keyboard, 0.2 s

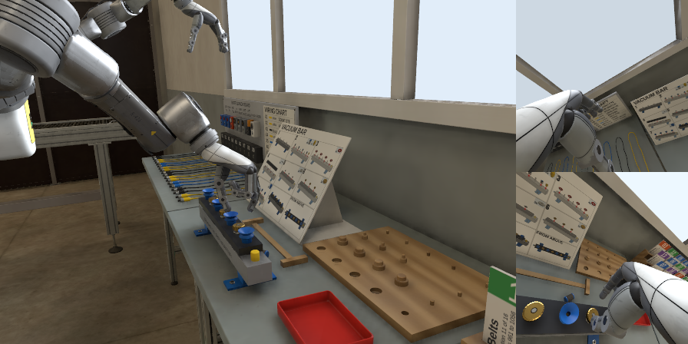R -56 280 822, -1 100 -3, 100 1 -8, 20, tips 14 25 134, 16 76 135, 7 47 80, -11 44 72. L -159 -91 1338, 0 100 0, -84 0 -54, 104, tips 9 10 133, 25 -112 135, 6 -113 135, -11 -113 131. Camera 415, -1 24 97, 100 5 0

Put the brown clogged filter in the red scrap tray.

R> d11 r1 w11 k3 e4 j1
